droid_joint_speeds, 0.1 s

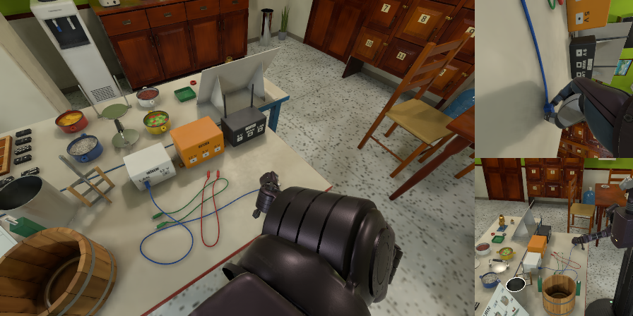R joints -33 29 11 106 -24 -64 32, 233 -474 12, -30 -58 -76, 89 -46 0, 2, tips 13 28 104, 14 48 105, 6 37 54, -8 33 50, -18 33 45. Torso joints 751. Base. Head -52 51. Camera 96 -63 687, 39 -50 -78, -79 -61 0

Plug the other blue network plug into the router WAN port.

[-0.10, 0.27, 0.03, 0.24, 0.41, -0.13, -0.34, 1.00, 0.000, 0.000, 0.000, 0.000, 0.000, 0.000, 0.000, 0.011, -0.004, 0.000, 0.000, 0.000, -0.004, 0.010, -0.006, 0.000, 0.000, 0.000, 0.00, 0.00, 0.00]
